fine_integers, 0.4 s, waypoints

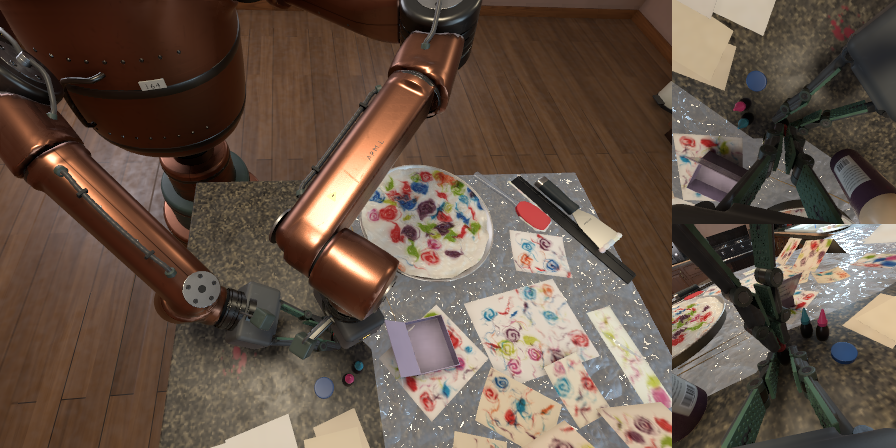R 626 367 23, 16 84 -52, 98 -19 0, 19. L 627 382 68, -1 0 -100, -91 -41 1, 5. Camera 763 323 684, -49 10 -87, 8 99 7
62646,36738,2276,-17718,-14618,-10011,1886,62720,38188,6762,26384,-16993,-79,491

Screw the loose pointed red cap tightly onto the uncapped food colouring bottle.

62658,36746,2318,-17711,-14617,-10012,45,62793,38255,6481,15687,-27206,-101,0
